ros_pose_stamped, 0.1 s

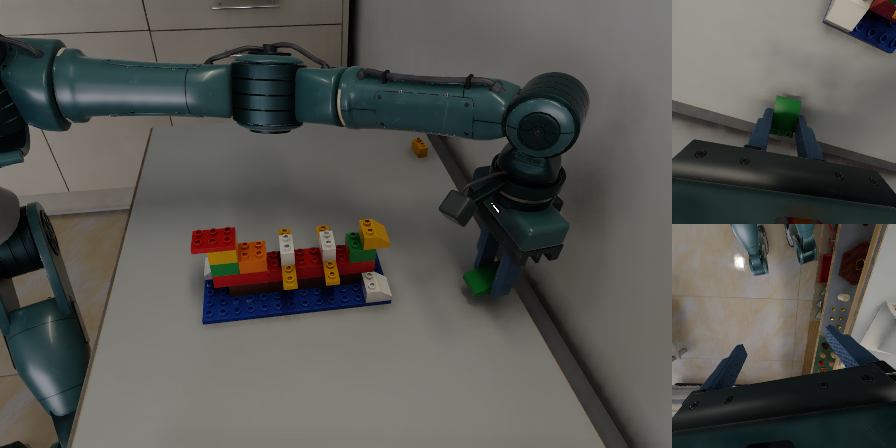R 351 -34 285, 0 0 -100, 0 100 0, 110. L 380 710 50, 0 0 -100, -99 16 0, 31. Base. Camera 652 377 463, -68 32 -66, 41 91 2
right_pose: {position: {x: 0.3509, y: -0.0339, z: 0.2854}, orientation: {x: 0.000, y: 1.000, z: 0.000, w: 0.000}}
right_gripper: {position: 0.1100}
left_pose: {position: {x: 0.3798, y: 0.7098, z: 0.0501}, orientation: {x: -0.649, y: 0.761, z: 0.002, w: 0.000}}
left_gripper: {position: 0.0307}
base: {forward: 0.0000, left: 0.0000, turn_left: 0.000}

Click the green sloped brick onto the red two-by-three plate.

left_pose: {position: {x: 0.3791, y: 0.7098, z: 0.0800}, orientation: {x: -0.646, y: 0.764, z: 0.002, w: 0.000}}
left_gripper: {position: 0.0217}
base: {forward: -0.0001, left: -0.0001, turn_left: 0.000}
